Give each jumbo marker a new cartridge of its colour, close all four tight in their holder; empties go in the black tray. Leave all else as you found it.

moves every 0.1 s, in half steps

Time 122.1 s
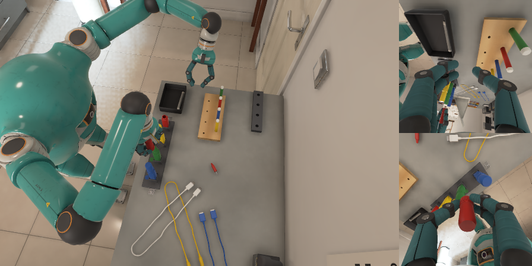C562 R463690338500600500430500429016t500483645i512515646m488517646e435652271 L504702413482591464597512481025t500521645i512479647m488480647e457661480

L589484451547500492500
L584490452546500494500
L569502458538500494500
L549518468528500494500
L527538483515500497500
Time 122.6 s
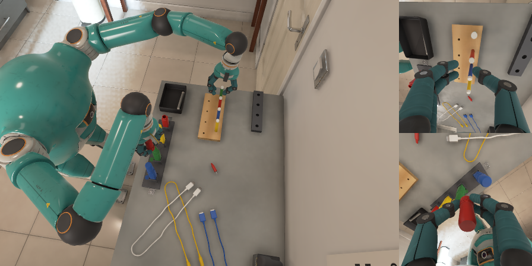C562 R463690337500600500430500429016t500483645i512515646m488517646e435652271 L524701402487599499598513486025t500521645i512479647m488480647e470656443

L509554495
L502552501501500498500
L502536501
L500518500
hold
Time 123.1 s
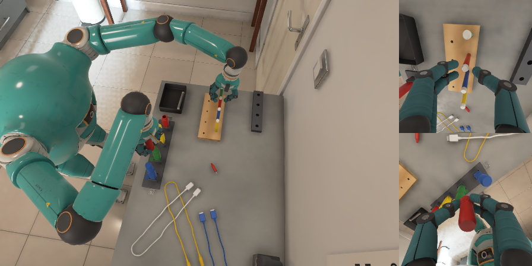C562 R463690338500600500430500429016t500483645i512515646m488517646e435652271 L525711402488599502598512486025t500521645i512479647m488480647e471661442

hold
L501502498
L500504497
L500504497
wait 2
Lt500494501i500505501m500499500
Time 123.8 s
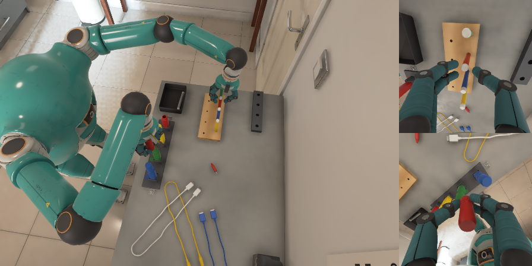C562 R463690337500600500430500429016t500483645i512515646m488517646e435652271 L525712401488599502598512486025t500521645i512479647m488480647e471661442

Lt500487496i500510497
Lt500487496i500510497
Lt500487495i500510497
Lt500489496i500510496
Lt500489496
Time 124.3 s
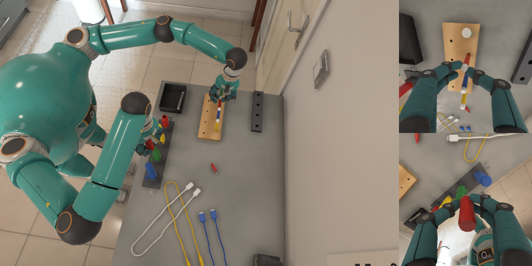C562 R463690337500600500430500429016t500483645i512515646m488517646e435652271 L525712401488599502598512486008t500508642i512487645m488479647e471661442

Lt500489495
hold
hold
L500494500
L501488498
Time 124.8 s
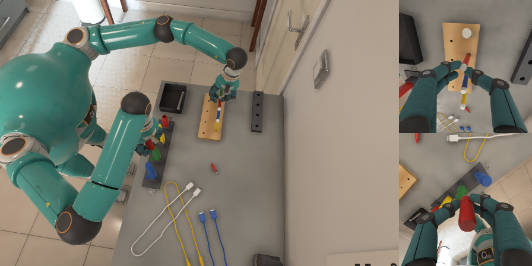C562 R463690337500600500430500429016t500483645i512515646m488517646e435652271 L525712401488599502598512486007t500506642i512485646m488479647e471661442

L501478498
L501470498
L501460498
L500460500
L500474500
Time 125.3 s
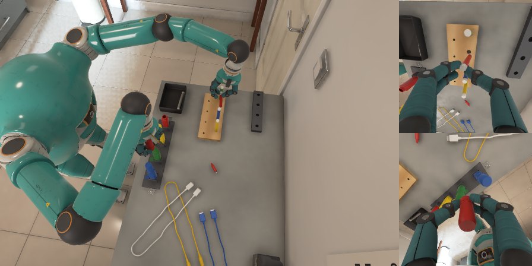C562 R463690337500600500430500429016t500483645i512515646m488517646e435652271 L525703401488599501598512486007t500506642i512485646m488479647e470657439

L500492500
hold
hold
L488482498503500503500
L474464497503502505500
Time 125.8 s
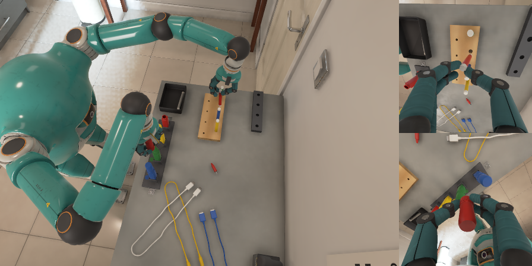C562 R463690338500600500430500429016t500483645i512515646m488517646e435652271 L524699401486599503598514486007t500506642i512485646m488479647e470656439

L455446495505502507500e490460510
L441436491507500508500e482442513
L428438481507500508500e475434516
L420452472504500508500e476442517
L416468464
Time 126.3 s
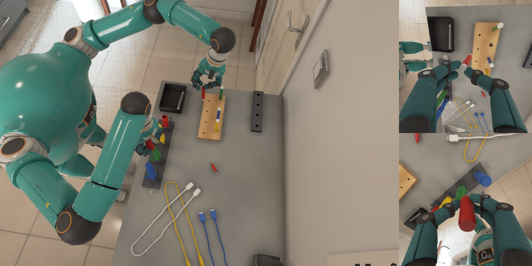C562 R463690337500600500430500429016t500483645i512515646m488517646e435652271 L505685396481598507597520486007t500506642i512485646m488479647e465642443

L417482456
L418490452
L416492451
L418494455
L421496457
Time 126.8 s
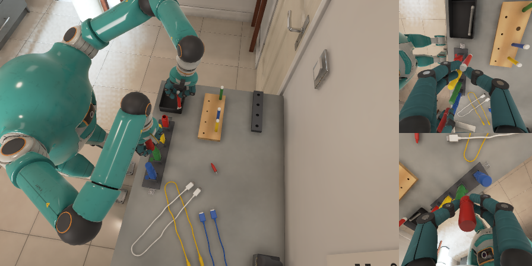C562 R463690337500600500430500429016t500483645i512515646m488517646e435652271 L482682383481598507597520486007t500506642i512485646m488479647e462636446

L426500464
L434504470
L457512483
L477520494e499498502
L493516499
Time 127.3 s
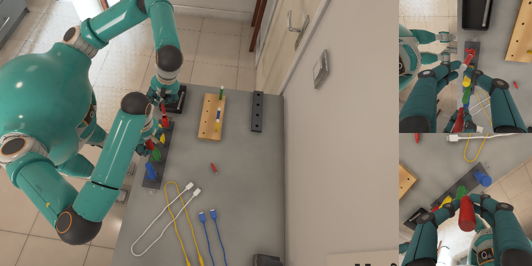C562 R463690337500600500430500429016t500483645i512515646m488517646e435652271 L470685378480598507597521486007t500506642i512485646m488479647e461634445

hold
hold
hold
L500502500
L498508499
L500512497
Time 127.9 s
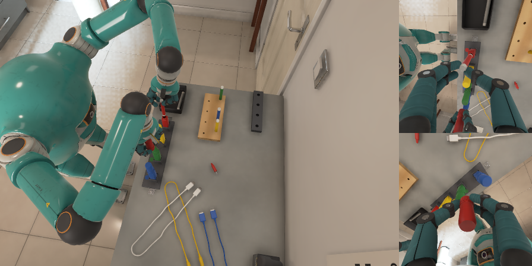C562 R463690337500600500430500429016t500483645i512515646m488517646e435652271 L470687378480598507597521486007t500506642i512485646m488479647e461635445

L500512497
L498512499
L498512499
L500510500
L500510500
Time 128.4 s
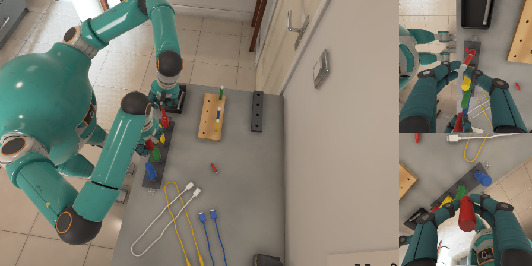C562 R463690337500600500430500429016t500483645i512515646m488517646e435652271 L470690377480598507597521486007t500506642i512485646m488479647e462636445

L500508500
hold
hold
L500516500
L499536502
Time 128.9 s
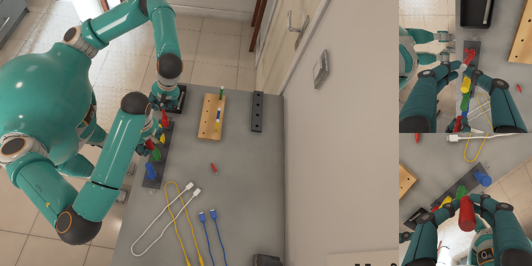C562 R463690337500600500430500429016t500483645i512515646m488517646e435652271 L469693377480598507597521486007t500506642i512485646m488479647e462637445

L499550502
L500556500
L503556500
L502550501
L500538500
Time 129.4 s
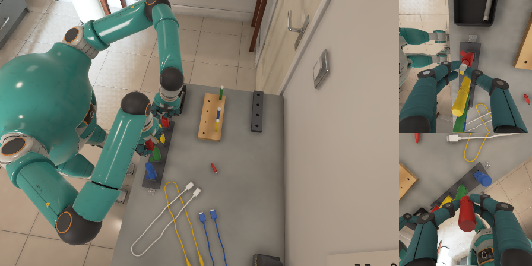C562 R463690337500600500430500429016t500483645i512515646m488517646e435652271 L470707378480598507597521486007t500506642i512485646m488479647e465643446

L497526500
L499514502
hold
L500502500
hold
Lt500495498i500510497
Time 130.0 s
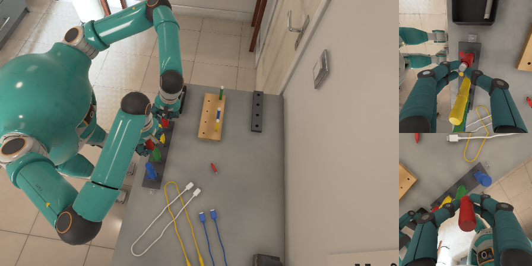C562 R463690337500600500430500429016t500483645i512515646m488517646e435652271 L469709377480598507597521486006t500505641i512484646m488479647e466645446

Lt500498499i500503499
L500500500t500501500i500499500m500499500
Lt500502500i500498500m500497500
L500496500t500504500i500498500m500496500
L500474500498500499500i500498500m500498500
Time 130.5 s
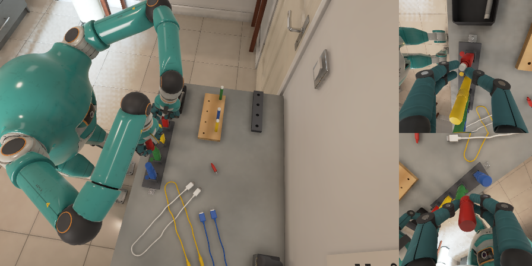C562 R463690337500600500430500429016t500483645i512515646m488517646e435652271 L469709377480598507597521486012t500508641i512481646m488476647e466645446

L500448500497500495500m500501500e485468509
L500426500495500491500t500508502m500504500
R500500503 L499416507495500491500t500510503
R504500524500498500500e511490519 L503428531495498493500t500510503
R510498549500494500500 L506454556495500496500t500506502
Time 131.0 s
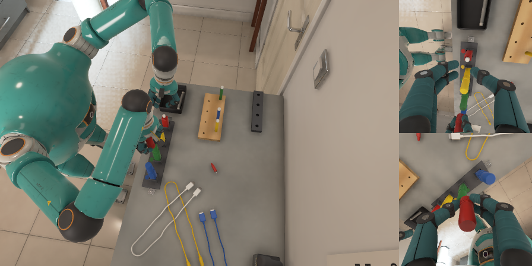C562 R463690341500600500431500428016t500483645i512515646m488517646e436651273 L470690382487599502598513486022t500519644i512480646m488479647e461636451

R513498577500490500500 L511480586t500504502
R515498597500488500500 L513496605t500502501
R517498606500488500500 L512502612e462512592
R516500608501486498500e536490596 L509502613e454512589
R515506599501486498500e527492591 L508502609
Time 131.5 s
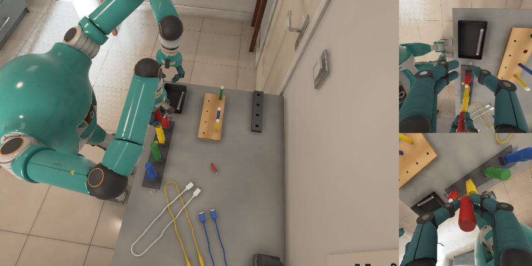C562 R468690368500600500440500420016t500483645i512515646m488517646e448649295 L473689411487599501598513486024t500521645i512480646m488480647e452638475

R515512587501488498500t500519491i500490496m500482492 L511504601
R511532560t500518492i500491497m500483493 L512502581
R505548532501496498500t500516493i500492497m500484493 L507500555
R501552511i500491497m500483493 L504498527
R500546503
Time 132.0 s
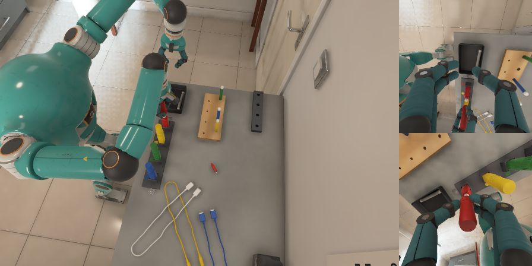C562 R470699379500600500444500417016t500483644i512515646m488517646e452654308 L475689426487599501598513485024t500521645i512480646m488480647e443642488

R500526500t500517493 L500500500
hold
R500500500
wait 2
R500508500
R499516502
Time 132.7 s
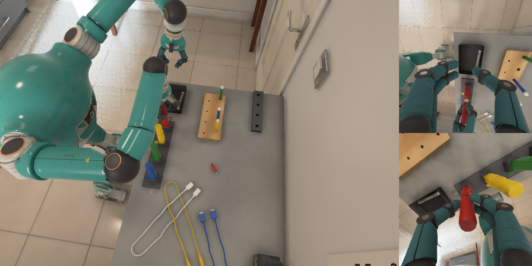C562 R470703379501600500444501417016t500483644i512515646m488517646e452656307 L475689427487599502598513486024t500521645i512480646m488480647e443642488

R499520502
R500520500e501506498
R498518499499500502500e500500500
R498514499499502502500e502506501
R500510500500516500500e500502497
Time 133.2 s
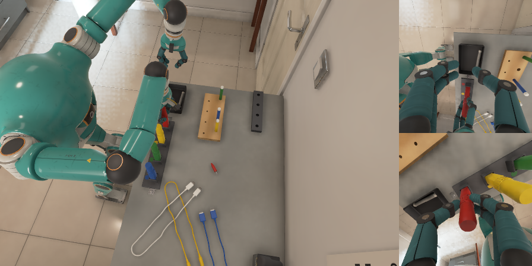C562 R469708379500600500444500417016t500483644i512515646m488517646e453658307 L475689427487599502598513486024t500521645i512480646m488480647e443642488

R500504500501532498500
R500502500500550500500t500517492i500490497
R501504498500568500500t500520491i500488496m500481492
R500504497500586500500t500519491i500489496
R500502497500602500500t500520491i500488496e497488497
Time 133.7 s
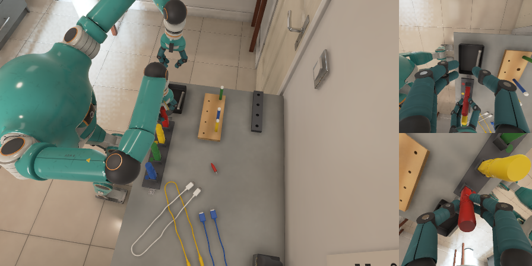C562 R469709379500600500409500458015t500483644i512515646m488517646e452657307 L475689426487599502598513486024t500521645i512480646m488480647e443642488

R501502498500610500500t500522489i500487495m500479490
R501502498500610500500t500523488i500486495m500478490e496482499
R501502496500610500500
R500502497500610500500t500524488i500485494m500477490e494480495
R500500497500610500500t500522490i500487495m500479491
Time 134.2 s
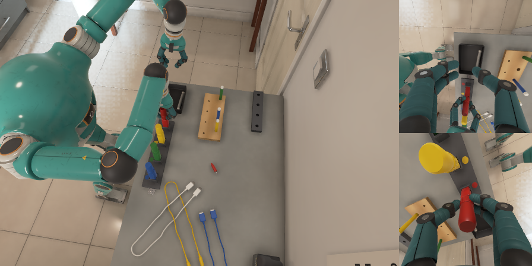C562 R469709379500600500418500557015t500484644i512515646m488517646e451652306 L475689427487599502598513486024t500521645i512480646m488480647e443642488

R500500500500610500500t500524487i500484494m500476489
R500502500500610500500e494482501
R500502500500610500500
R497502500500610500500e492474504
R497502500500610500500
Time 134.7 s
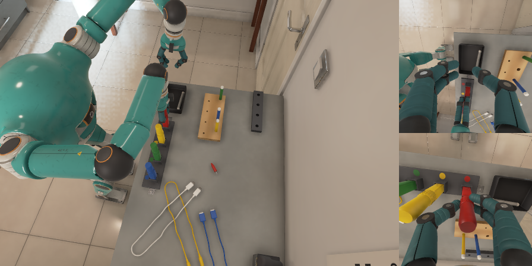C562 R468709379500600500507500600015t500484644i512515646m488517646e450647306 L475689426487599502598513486024t500521645i512480646m488480647e443642488

R499502502500610500500
R499502502500612500500e494480508
R499500502499612502500
R499500502499610502500e491476508
R502502501500610500500
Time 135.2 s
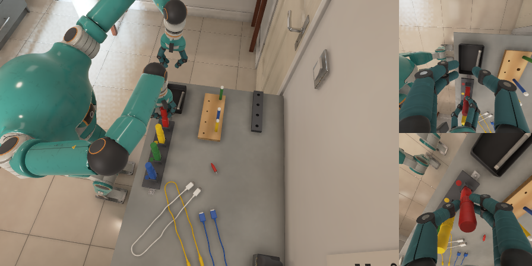C562 R468709379500600500590500544015t500484644i512515646m488517646e448641308 L475689427487599502598513486024t500521645i512480646m488480647e443642488

R502502501500610500500e490474510
R502500501500608500500
R500500500500610500500
R502500501500610500500e487474513
R502500501500610500500
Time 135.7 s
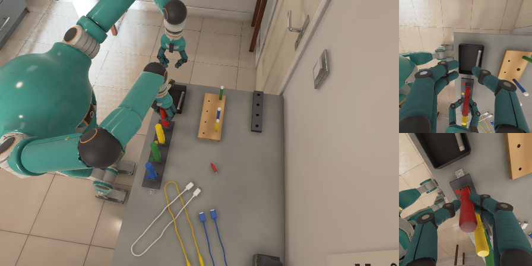C562 R469709380500600500583500445015t500484644i512515646m488517646e445634311 L475689426487599502598513486024t500521645i512480646m488480647e443642488

R502500501500610500500
R500500500500602500500t500525487i500483493e486472514
R500500500500564500500
R500500500500522500500t500522489i500485494m500477490
Rt500517493i500490496m500482492
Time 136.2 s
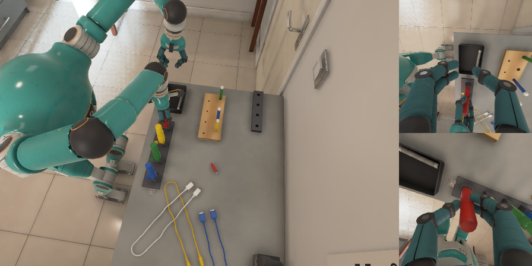C562 R469709380500600500528500404015t500484644i512515646m488517646e442629313 L475689427487599502598513486024t500521645i512480646m488480647e443642488

hold
Rt500513495i500492498m500486495
R500498500t500505498i500497499m500495498
R500498500500490500500t500500499i500501500m500501500
R500498500500454500500t500499500i500502500m500502500
R498500499500418500500t500498500i500503500m500503500
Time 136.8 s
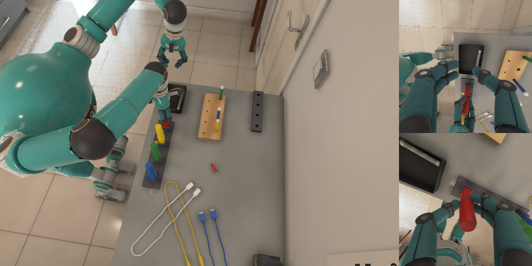C562 R469709380500600500542500409019t500481644i512517646m488519646e443630312 L475689427487599502598513486024t500521645i512480646m488480647e443642488

R498500499500398500500t500497500i500503500m500503500e512522489
R498500499500392500500m500503500
R498500499500390500500i500503500
R498500499500390500500t500499500i500503500e512526489
R500500497500390500500t500498500i500503500m500501500
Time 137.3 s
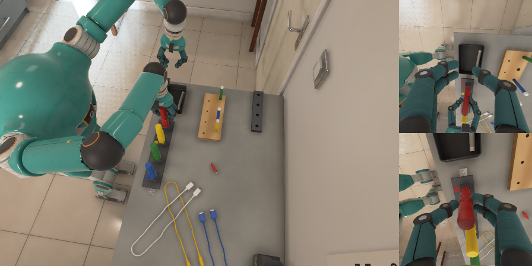C562 R468708379500600500599500487026t500478645i512521646m488522646e446637309 L475689426487599502598513486024t500521645i512480646m488480647e443642488

R500500497500390500500t500498501e509522492
R500500497499390502500t500498501
R501500498500390500500i500501500
R501500498500390500500t500499500e508522493
R500500497500390500500
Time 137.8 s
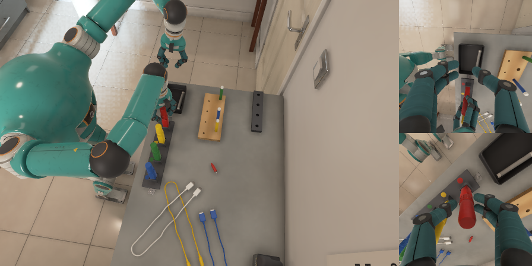C562 R468708379500600500561500579030t500476645i512523646m488523646e449644307 L475689426487599502598513486024t500521645i512480646m488480647e443642488

R500500500500390500500e508522499
R501502498500390500500
R503500500500390500500e506516499
R503500500500390500500
R502500501500388500500
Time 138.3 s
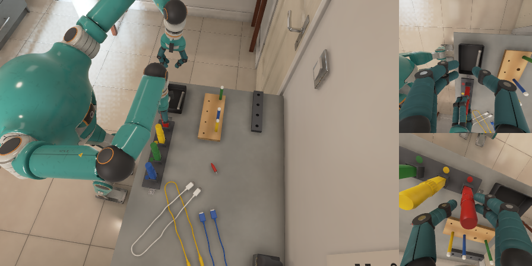C562 R469708378500600500463500593030t500476645i512523646m488523646e450650306 L475689426487599502598513486024t500521645i512480646m488480647e443642488

R502500501500388500500e504516498
R502500501500390500500
R502500501500390500500
R503502503501390498500e504516501
R503500503501390498500
